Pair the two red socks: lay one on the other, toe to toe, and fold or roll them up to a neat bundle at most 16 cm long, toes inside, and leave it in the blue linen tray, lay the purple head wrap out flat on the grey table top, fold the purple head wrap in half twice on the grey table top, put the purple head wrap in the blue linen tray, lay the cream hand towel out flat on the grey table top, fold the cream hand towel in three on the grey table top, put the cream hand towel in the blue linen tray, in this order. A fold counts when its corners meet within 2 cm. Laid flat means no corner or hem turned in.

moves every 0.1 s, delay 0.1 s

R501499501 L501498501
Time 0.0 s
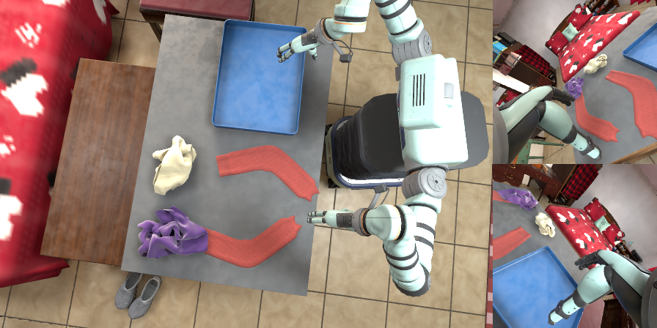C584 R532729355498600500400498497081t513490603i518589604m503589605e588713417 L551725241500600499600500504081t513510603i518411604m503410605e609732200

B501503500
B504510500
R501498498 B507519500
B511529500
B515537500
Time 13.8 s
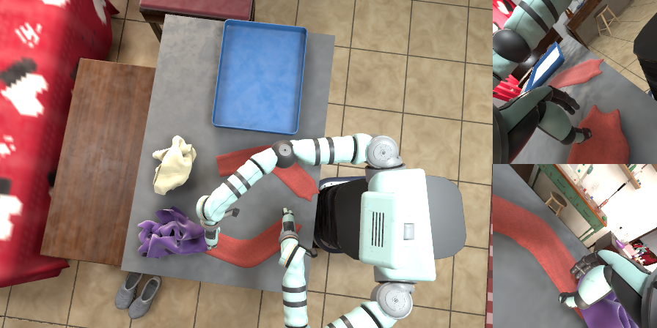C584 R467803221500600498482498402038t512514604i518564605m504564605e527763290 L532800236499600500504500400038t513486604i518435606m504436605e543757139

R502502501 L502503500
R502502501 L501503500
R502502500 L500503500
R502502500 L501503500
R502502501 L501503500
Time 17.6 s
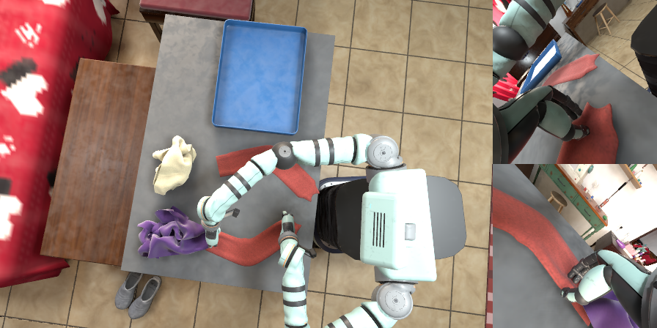C584 R467807220500600498482498402017t513523604i518552605m504552605e528765289 L532804235499600500504500400018t512480605i518451606m504449605e543760139

Rt500504500i500495500m500495500 Lt501493499i500506499m500505500
Rt500504500i500495500 Li500505500m500505500
Rt500504500i500495500m500496500 Lt500495500i500505499m500505500
Rt499504500i500494500m500495500 Lt500495500m500505500
R501501502t499504500i500494499 Lt501494500m500505500
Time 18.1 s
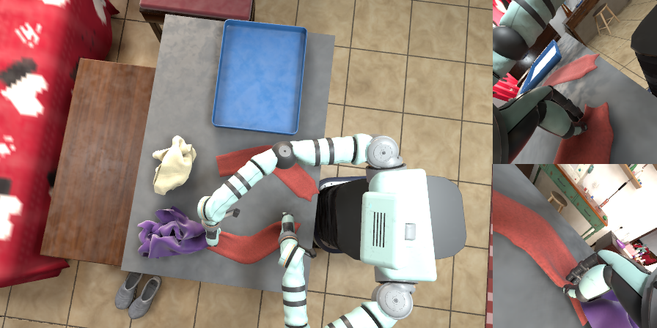C584 R467807220500600498482498402005t513528604i518545606m504546605e528765289 L532804235499600500504500400004t512474605i518459605m504456606e543760138

Rt500505500i500494499m500495500 Lt501497499m500501499
R501502501t500506500m500495500 Lt501492498i499505498m500502499
Rt500507500m500495500 Lt501487497i499508497m500504498
R501502502t500507498i499496498m500498499 Lt502486496i499509496
Rt501513496i499493497m500496498
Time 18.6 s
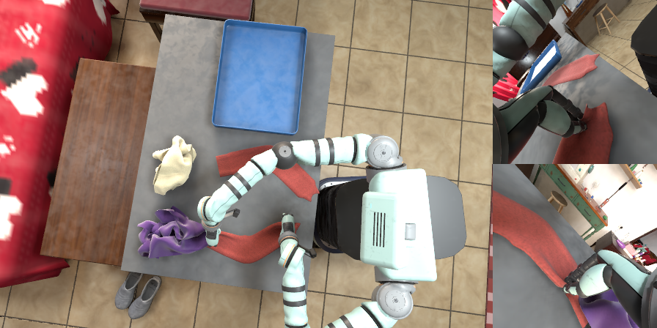C584 R467807220500600498482498402000t512530606i518541605m504541606e528765289 L532804235499600500504500400001t512473605i518460605m503459606e543760138

Rt501517494i498491496m500495497 Lt502486496
Li497505498m501504498
Rt502516495
Li497505498
hold
hold
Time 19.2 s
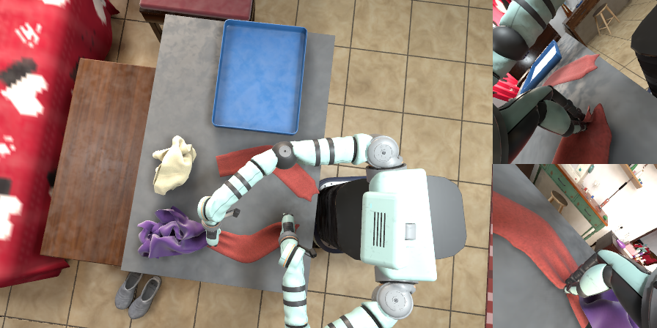C584 R467807221500600498482498402000t511530606i516539604m503541605e528765289 L532804235499600500504500400000t512473605i519462604m504459606e543760139

hold
R502496502t503518494i501491496m501494498 L502496501t502484494i497508496m500505497
R504489503t504525490i500487493m501492496 L503489502500500499500t503477491i497512494m500507496
R506479504499499500500t504526489i499487493 L505481503t504476491i498513493
R509473504i497489494 L507475503i500515493
R509472505 L508473503
R508472506 L507473503
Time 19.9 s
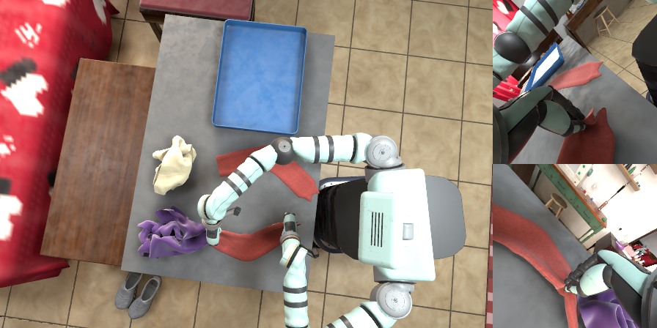C584 R469799222500600498483498402000t511532605i518538604m502540605e527762293 L533797236499600500504500400000t511472605i517461605m503460605e543755139

R507473507500501500500 L506474504500501499500
R506474508 L505475505m501507496
R505474509 L505474505500502500500
R505474510500501500500 L505474505
R506474511 L506475506500502500500
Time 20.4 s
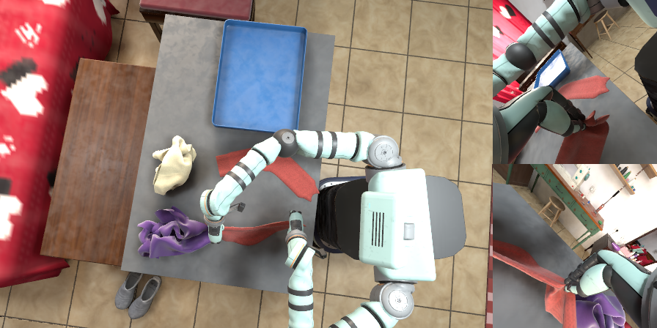C584 R471785226499600498482498402000t511532605i518538604m502540605e528755298 L536783238500600500503500400000t511471605i518462604m503460605e543746141

R506476513500501499500e503486506 L506475507500502500500
R506477514500501499500 L506476508500502500500
R506479516500501500500 L508479510501503500500
R508485520500501500500 L509485512500503500500
R510492524 L509491513500503500500
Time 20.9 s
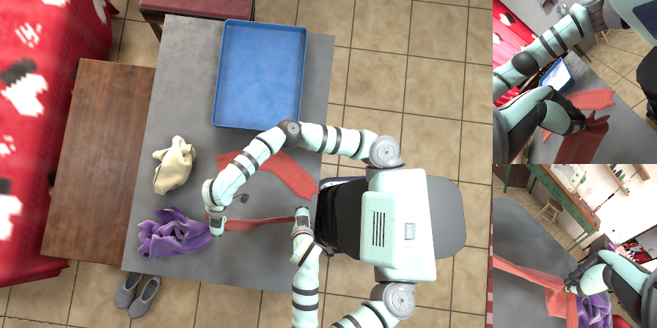C584 R474772233499600498480497402000t511532605i518538604m502540605e530747304 L540770242500600500498500400000t511471605i518462604m504460605e543739146

R510496526 L509495514500503500500
R509497525 L509497515500502500500
R510498525 L509498515501502500500
R510497525 L509498515501503500500
R509497525 L509499515
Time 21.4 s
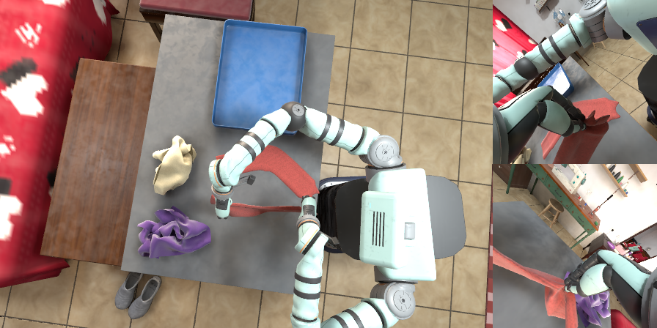C584 R479770247499600497479497402000t511532605i518538604m502540605e534747318 L544767250500600500493500400000t511471605i518462604m504460605e541736154

R509498526 L508499515500502500500
R508499526 L508498515500502500500
R508499525 L508498515500502500500
R509498525 L508498515501502500500
R508498525 L508498515501502500500
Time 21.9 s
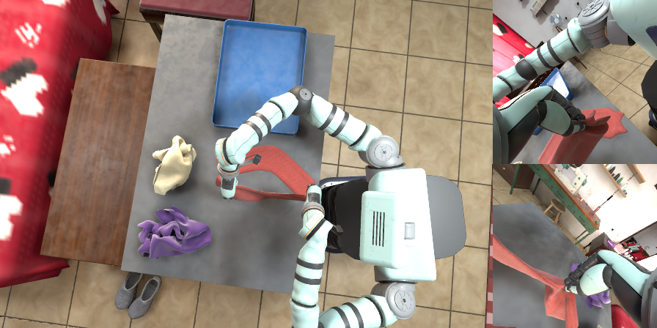C584 R483770261499600497479497402000t511532605i518538604m502540605e539748330 L548767259500600500489500401000t511471605i518462604m504460605e539735163

R508498525 L508499515500502501500
R509498525 L507499515500502501500
R509498525500499500500e511498514 L507499515501502500500
R508498525 L507498515501502500500
R508498525 L507498515
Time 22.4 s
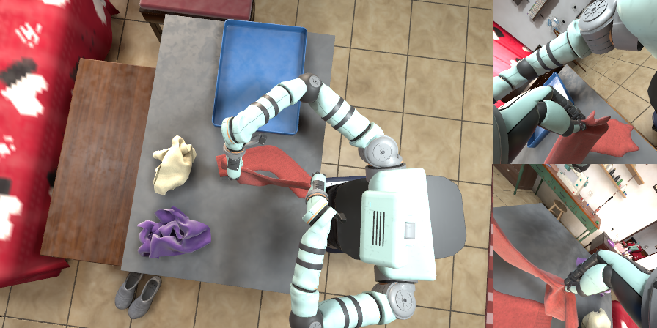C584 R487769276499600497480497402000t511532605i518538604m502540605e546748341 L552767268500600500485500401000t511471605i518462604m504460605e538734172

R508497525501499499500 L507498515500501500500
R508498525 L507498515500502500500
R508498525 L507498516
R508499526 L506499516501501500500
R508498525500499500500 L506499515501502500500
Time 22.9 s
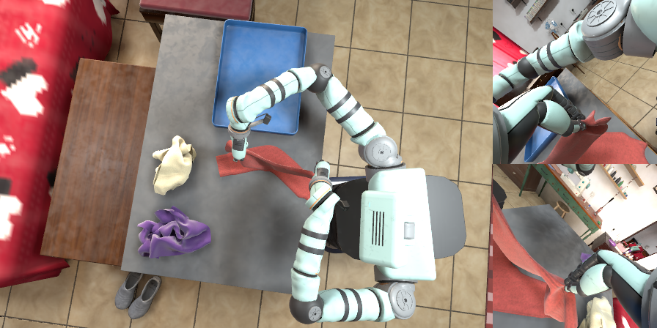C584 R491769291500600498481498402000t511532605i518538604m502540605e554748348 L555767277500600500482500402000t511471605i518462604m504460605e538733182

R508498525 L507499515e503498516
R508498525 L506498515500501500500
R509498524 L506498514500502501500
R507499521 L506500512
R504498515500499500500 L504499509
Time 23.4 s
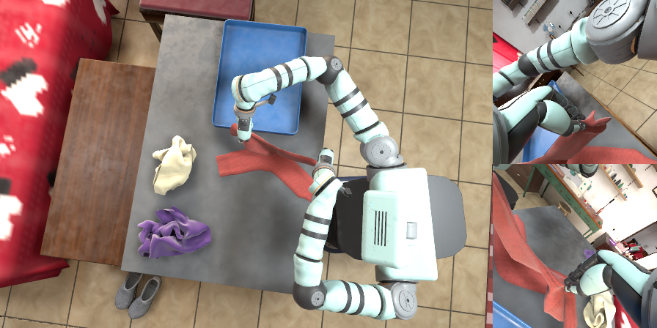C584 R495769306500600497482497402000t511532605i518538604m502540605e562747354 L558767286500600500479500402000t511471605i518462604m504460605e540732191

R503498509 L502498505501500500500
R503498504 L502498502
R502498500501500500500
hold
hold
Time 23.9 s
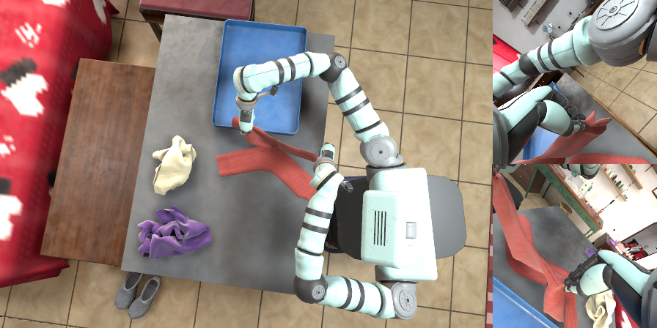C584 R496769311500600497483497402000t511532605i518538604m502540605e564747356 L559767290500600500478500402000t511471605i518462604m504460605e541732194

hold
hold
R501498498
L502499498
R501498498
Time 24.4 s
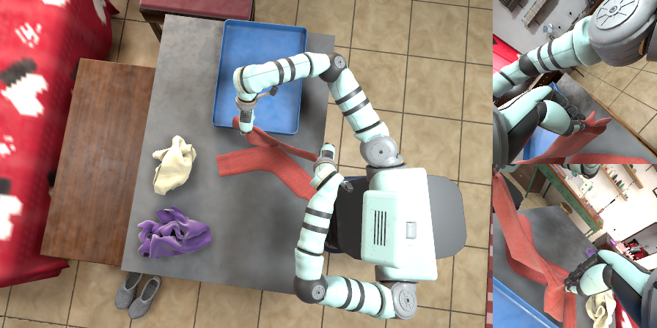C584 R496769311500600498483498402000t511532605i518538604m502540605e564747355 L558767290500600501478500402000t511471605i518462604m504460605e541732194

hold
hold
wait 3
R501502500 L501501500500501500500
R501505500500499500500 L501505500
R501509501 L501509501500502500500
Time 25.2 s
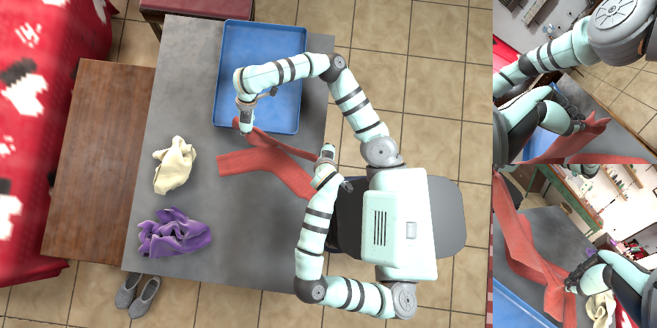C584 R496770310500600498483498402000t511532605i518538604m502540605e564747355 L559767290500600501478500402000t511471605i518462604m504460605e541733194

R501512501500499500500 L501511501
R501513500500498500500 L500512500500502500500
R501513498501498500500 L500512498
R499510494503498500500 L499510495502501500500
R497508490504498500500 L497508491504500499500
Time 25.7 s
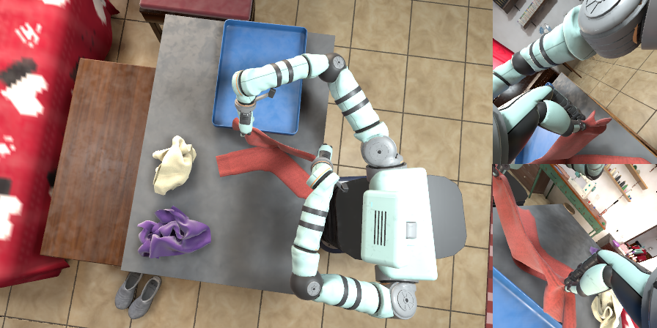C584 R495777311500600498486498401000t511532605i518538604m502540605e564750356 L558774290500600500475500403000t511471605i518462604m504460605e539738195

R497507487506498499500 L497506487505500499500
R497506486507499499500 L496505485506500499500
R497505485507499500500 L497506486507500498500
R497505486507498500500 L497506486507500498500
R497505486507498499500 L497506486506500498500
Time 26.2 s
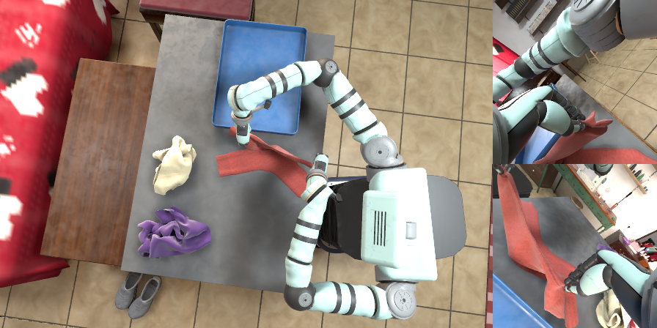C584 R493782305501600509489509401000t511532605i518538604m502540605e558751353 L556779284502599511475511404000t511471605i518462604m504460605e535745185

R497504486507498499500 L496506486506500498500
R497505486507498500500 L496506486507500498500
R497505486507497500500 L497506486507500498500
R497506486508497500500 L497506486507500498500
R497507486508498500500 L496507487507500498500
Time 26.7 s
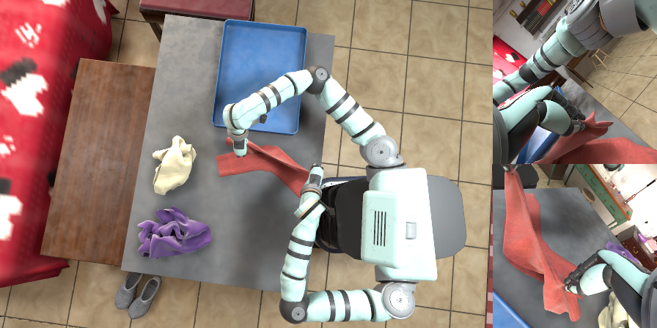C584 R491786298502597523494523403000t511533605i518538604m502540605e551752347 L554783277506597524476525406000t511471605i518462604m504460605e533756173

R498508487507498500500 L496508487507501498500
R498508488507498500500 L497509488507501498500
R497508488507498500500 L497509488507500498500
R497508488507498500500 L497509489506500498500
R498509489507498501500 L497510489506500499500
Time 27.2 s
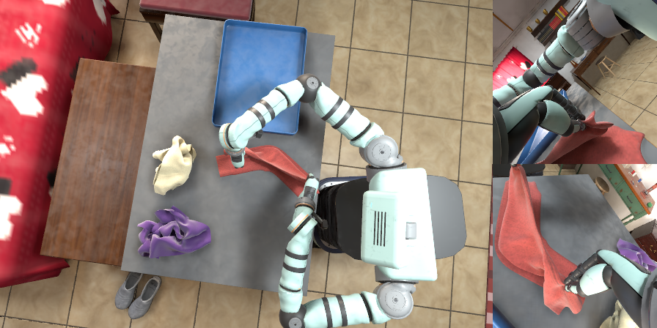C584 R489791292501593536498536407000t511533605i518538604m502540606e545752340 L551787271510592537476538411000t511471605i518462604m504460605e535769162

R499509490506498501500 L498510490506500499500
R499509490506498500500 L498511490506500498500
R498510491506498500500 L499511491506500498500
R498511491506498500500 L499511492506500499500
R499511491505498501500 L498511492505500499500
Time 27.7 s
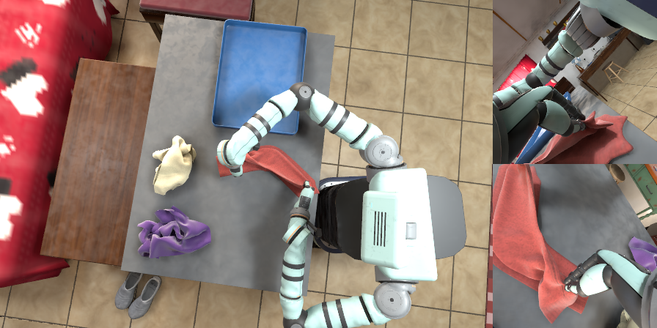C584 R487797288499588548501548412000t511533605i518538604m502540606e540754334 L549794265512587548478549416000t511471605i518462604m504460605e539782154

R499511493505499501500 L499511493504500499500
R499510495504499500500 L500510494504500499500e507517492
R500507496503499500500e494502492 L500507496503500499500
R500504497502499501500 L500505497
R501500498 L501501499501500500500
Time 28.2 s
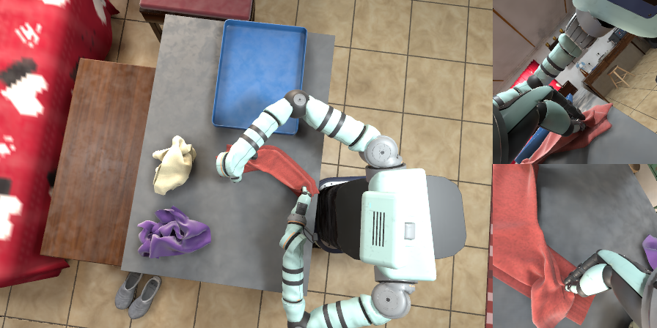C584 R486804284498583555503555417000t511533605i518539604m502540606e537756329 L548800262514582555479557420000t511471605i518462604m504460605e543792149

R502499499500500500500 L502499500
hold
hold
hold
hold
hold
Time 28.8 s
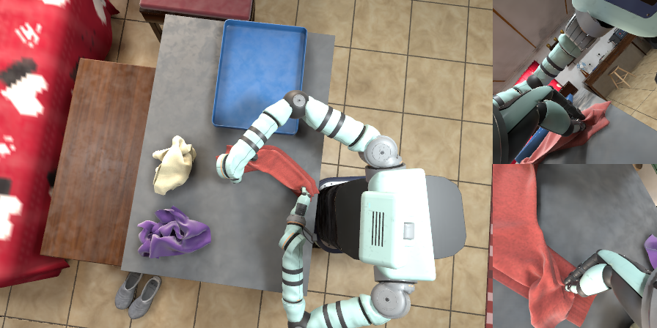C584 R486805284497583555503556417000t511533605i518539604m502540606e537756329 L548801262514582555479557421000t511471605i518462604m504460605e544793148

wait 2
R500497498500498500500
R500496496500495500500 L502499500
R500496494500492500500
R499496493500490500500 L503499499500501500500
R499496493501490500500 L503499498
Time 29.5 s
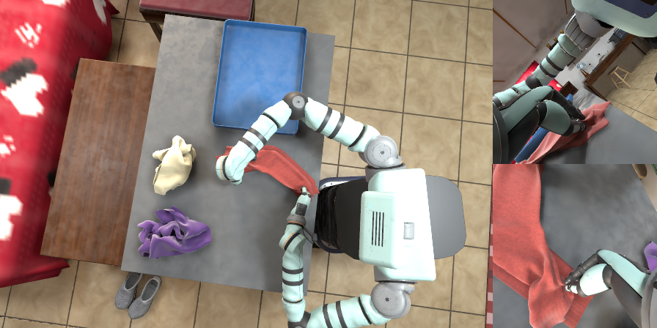C584 R485804282492583555511555417000t511534605i518539604m502540606e536756328 L548801262514582555479557421000t511471605i518462604m504460605e544793148

R499496494501489500500
R499497494500489500500 L502500499
R499499494500489501500 L503500499
R500500494500489501500 L503499499
R500500495500489500500 L503499499
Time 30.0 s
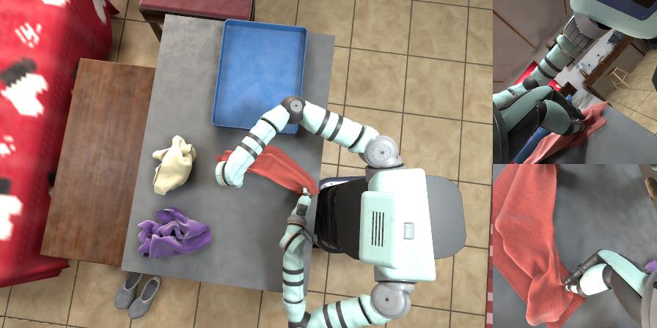C584 R484803278480583552528556422000t511534605i518539604m502540606e535757324 L549801261515582555478557421000t511471605i518462604m504460605e544793148

R500500496500490500500 L503500499
R501501496500491500500
R501501497500493500500
R501500499500496500500 L502499500
R501499500500498500500
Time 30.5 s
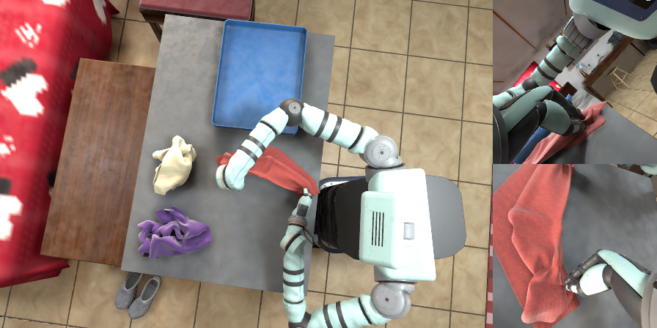C584 R483804276472583548540556427000t511534605i518539604m502540606e534759323 L550802261515582555478557421000t511471605i518462604m504460605e544793148

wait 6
Rt504519492i498490495m502494497 Lt504480492i498509495m500505497
Rt502505497i499502500m501505499 Lt503492497i500497500m500495500
Rt502489500i500516502m501513500 Lt502506499i500484502m500484500
Rt502484500i500519501m501515500 Lt502512500i500481502m500481500
Rt502482500i499519500m501514499 Lt501515501i499479500m500483500
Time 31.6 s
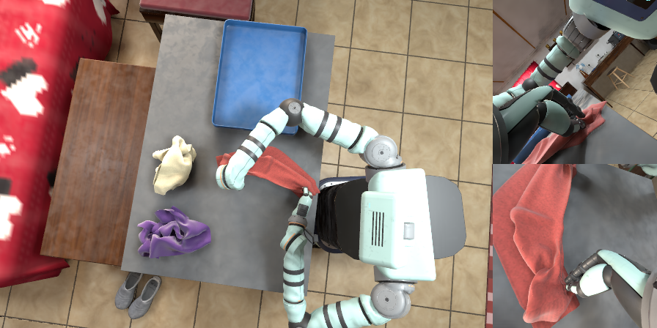C584 R483804276472583548541556428000t511533604i518544605m503546605e534759323 L550802261515582555478557421001t512470604i519458605m503455605e544794148

Rt500489500i500511499m500510499 Lt500509501i499488500m500491500
Rt500496500m500506500 Lt500507500m500497500
R501499500i500501500 Li500499500
Lt500507501
Lt500507501
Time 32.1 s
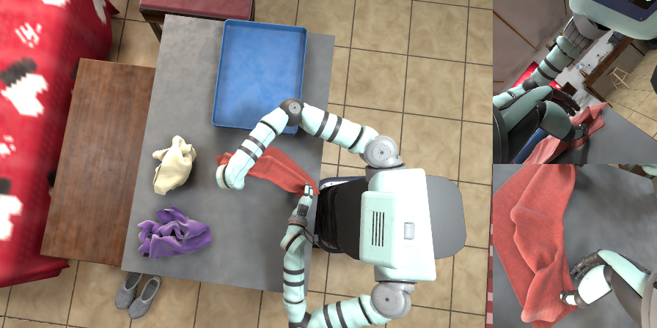C584 R483805276472583548541556428031t513517604i518561605m503561605e534759323 L550801261515582555478557421027t513479604i518439605m503439605e544793148

Lt500507501
Lt500508501
R502495498499501500500 L501497497499500501500
R503489495498502499500 L500491494497499501500t500509501
R504482494496505498500 L499484490494497502500
R506476495494509498500 L499480487491495503500t500501500
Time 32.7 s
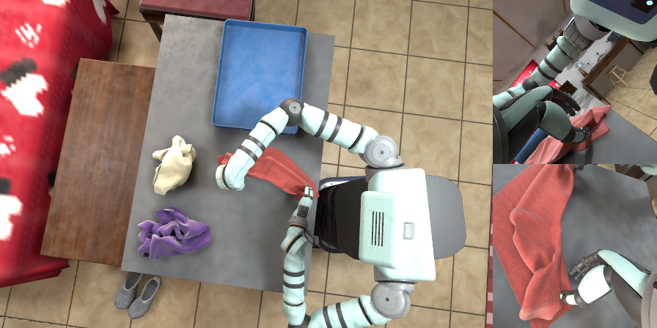C584 R484802275474584547540554426031t513518604i517561605m504561605e534758323 L549799259513584553479554419035t513486605i518439605m503439605e544791147

R508474498493511497500 L500481486490493502500t500496500
R509476502492512496500 L501484487489492502500t500495500
R508478506491513497500 L501486488489491502500
R507479510491513498500 L501487490490490501500
R508481512491513498500 L502490491491490501500
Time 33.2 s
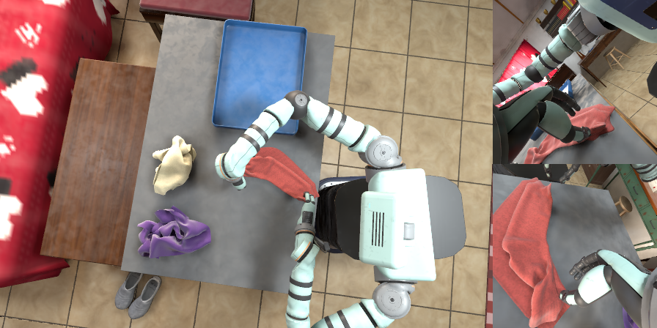C584 R488790276489592538524539411031t513518604i517561605m504561605e537752327 L548791251503593536490536407032t513483605i518439605m503439605e541770142

R508483514491513498500 L502492492491489500500t500499500
R507485517491513498500 L501492493491488500500
R507487520491513499500 L501493494492487500500
R508490523491513500500 L501494495493486499500
R508491524491513500500 L502495496493486499500
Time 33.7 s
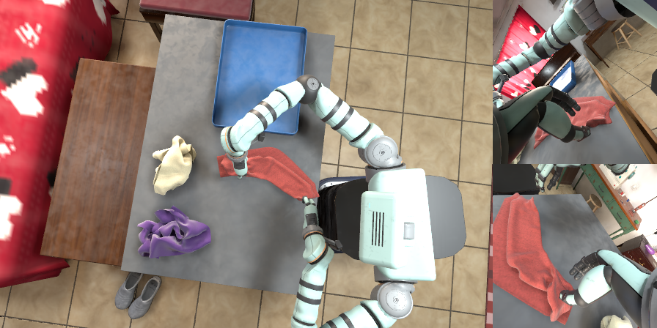C584 R491782285499597523501523403031t513518604i517561605m504561605e545750339 L548788247496598521513521403031t513482605i518439605m503439605e541755142

R508493525491513500500 L502496498493487499500
R507495526492512500500 L501497499494487498500
R506496523494509501500 L501498499496489499500
R505497516496506501500 L501498499498493499500
R503498509498504500500 L501498499499496499500
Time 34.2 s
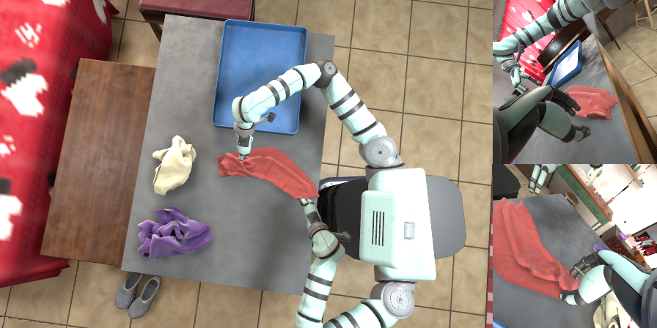C584 R495779298501600508480508402031t513518604i517561605m504561605e558750352 L548787246495599510535511407031t513482605i518439605m503439605e541745147

hold
R501498500
hold
hold
R505500497
R509503495499499500500
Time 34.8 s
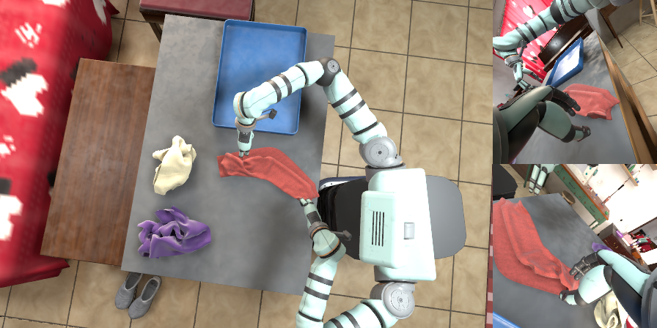C584 R495780299501600507478507403031t513518604i517561605m504561605e560750353 L548787246496600509538510408031t513482605i518439605m503439605e541744148

R513506493497498501500
R515508492497497501500
R516508492498497500500
R516509492498497500500
R515511493497498500500
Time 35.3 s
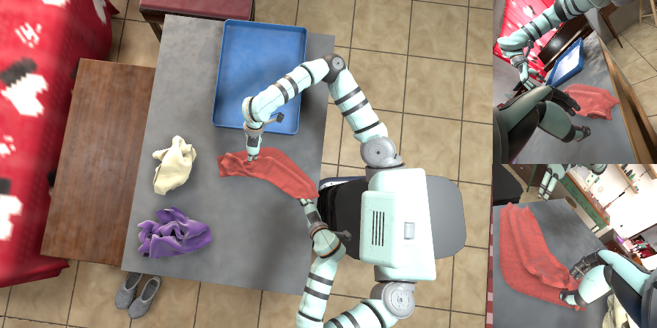C584 R502784295500600503482503402031t513518604i517561605m504561605e564751357 L548787246496600509538510408031t513482605i518439605m503439605e541744148

R514512493497498500500
R512513494498498500500
R511513494499498500500
R511514495499499500500
R510515496
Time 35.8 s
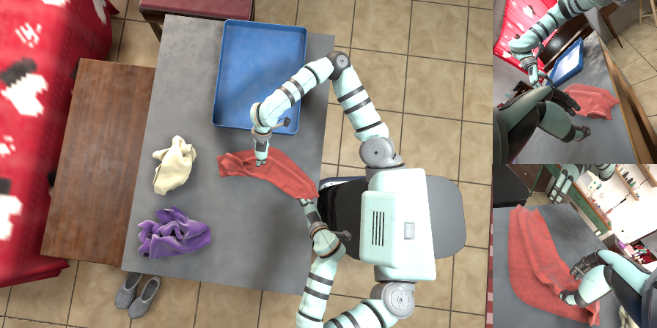C584 R509792292500600499485499401031t513518604i517561605m504561605e569752359 L548787246496600509538510408031t513482605i518439605m503439605e541744148

R509515496
R508516497
R506516498
R505514498
R503511498
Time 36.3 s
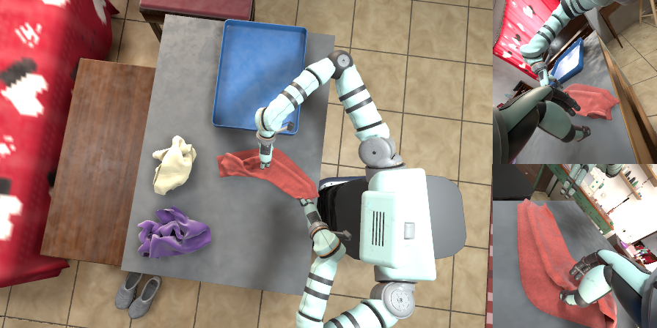C584 R513802291500600499485498401031t513518604i517561605m504561605e571754361 L548787246496600509538510408031t513482605i518439605m503439605e541744148

R502507499
hold
R501499499
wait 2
R501498499t500503500i500497500m500497500
Rt500505500i500495500m500495500
Rt500505500i500495500m500495500
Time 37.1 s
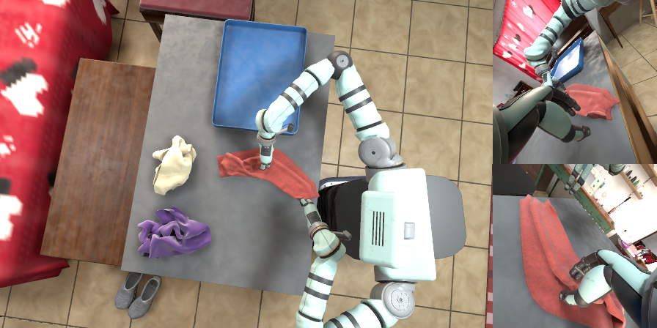C584 R513805291500600499485499401030t513518604i517560605m504561605e571755361 L548787246496600509538510408031t513482605i518439605m503439605e541744148

Rt500504500i500495500m500495500
Rt500504500i500495500m500495500
Rt500504500i500495500m500495500
Rt500504500i500495500m500495500
Rt500504500i500494500m500495500
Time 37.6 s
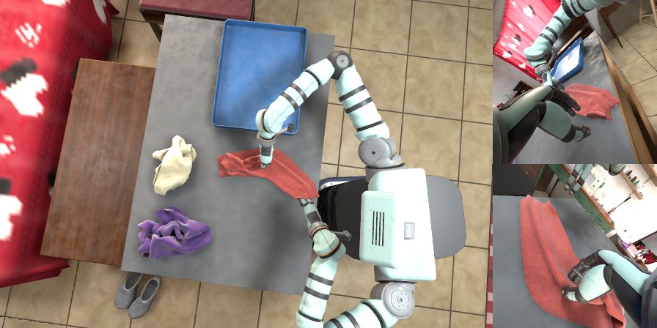C584 R513805291500600499485499401016t513525604i517553605m504553605e571755361 L548787246496600509538510408031t513482605i518439605m503439605e541744148

Rt500504500i500494500m500494500
Rt499504500i500494500m500494500
Rt499504500i500494500m500494500
Rt500504500i500494499m500494499
Rt500505500i500493498m500494499
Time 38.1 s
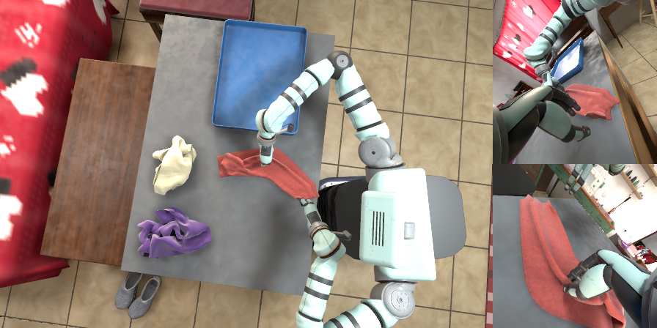C584 R513805291500600499485499401002t513530604i517545606m504545606e571755361 L548787246496600509538510408031t513482605i518439605m503439605e541744148

Rt500506499m500494499
Rt500503499i500498499m500498499
Rt501509497i499495498m500497498
Rt501514496i499492497m501496497
Rt501515496i499491497m501495498
hold
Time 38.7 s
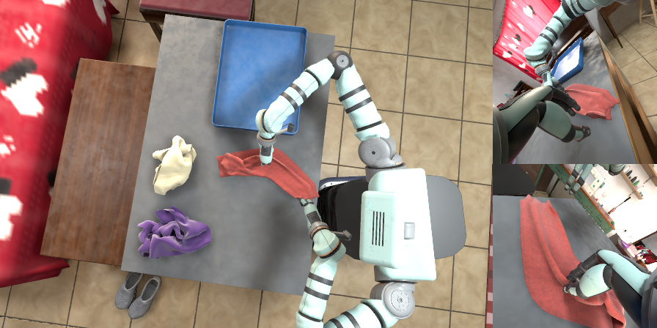C584 R513805291500600499485499401000t512530605i518542605m503542606e571755361 L548787246496600509538510408031t513482605i518439605m503439605e541744148

Rt501514495
Rt501515495i499491497m500494497
R501498500
R501496501
R502493503
R502491505
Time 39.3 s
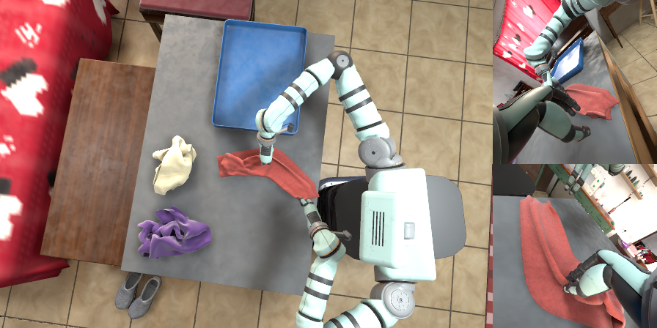C584 R513805291500600499485498401000t513530606i519541605m504542606e572755361 L548787246496600509538510408031t513482605i518439605m503439605e541744148

R503491507
R503493510
R502496511
R502499510
R503502509500499500500
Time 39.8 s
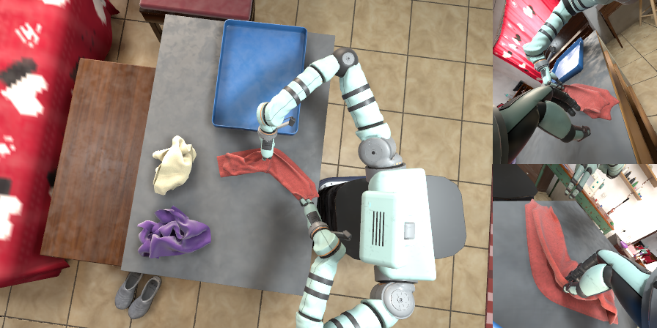C584 R514801296500600498485498401000t513530606i519542605m504542606e575753362 L548787246496600509538510408031t513482605i518439605m503439605e541744148

R502503509
R502503508
R502503505
R501501502
hold
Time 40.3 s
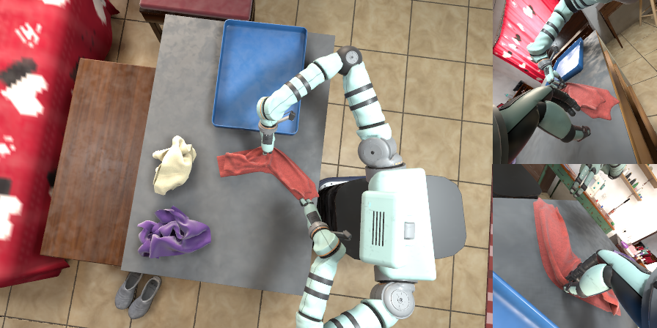C584 R514804300500600498486498401000t513530606i519542605m504542606e578752363 L548787246496600509538510408031t513482605i518439605m503439605e541744148

R501499500
hold
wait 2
Rt501514495i498492497m500495497 Lt500501500i500499500m500499500
Rt501506498i499500500m499502499
Rt500494499i500513501m499515500
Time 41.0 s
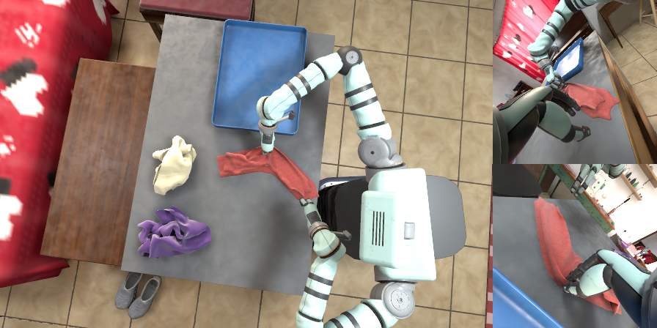C584 R514804301500600498486498401000t513530605i518542605m504542606e578752363 L548787246496600509538510408031t513483605i518439605m503439605e541744148

Rt500487499i500518501m500518500
Rt500485499i500519499m500514499
Rt500490500i500512499m500509499
Ri500505499
Rt500499500
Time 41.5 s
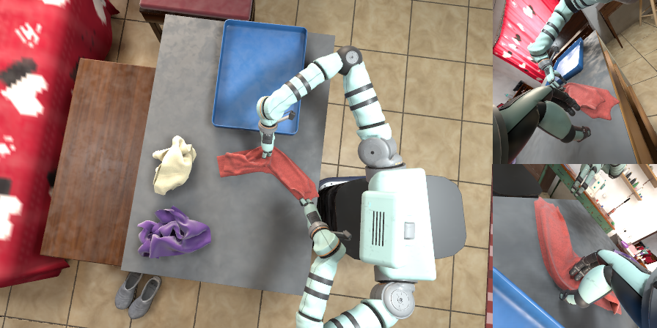C584 R514804301500600498486498401031t513517604i518561605m503560605e578752363 L548787246496600509538510408032t513483605i518438605m503438605e541744148

hold
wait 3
R501496499500501500500 L502499500
R501489500500502500500 L502500503499498500500
R500482501500504500500 L502500507498495500500
R497479501500509500500 L502501511498492500500
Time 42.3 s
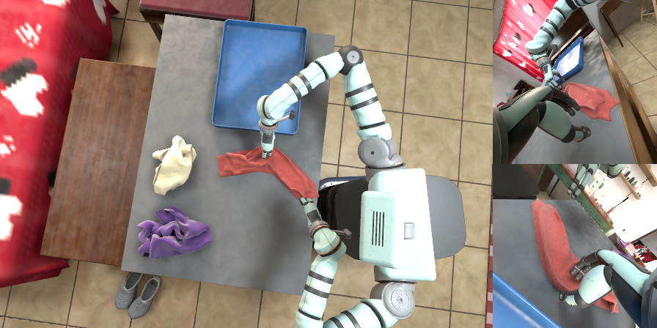C584 R514801301500600498484498401032t513517604i518562605m503562605e578751363 L548787247496600508540509409032t513483605i518438605m503438605e541743149

R494479500500513500500 L503502513498491499500
R491483497500515500500 L503502512498491499500
R488488493500516500500 L503501509498492500500
R486492491500516501500e491500497 L503501507498493500500
R486493491500516501500 L503501507499494499500
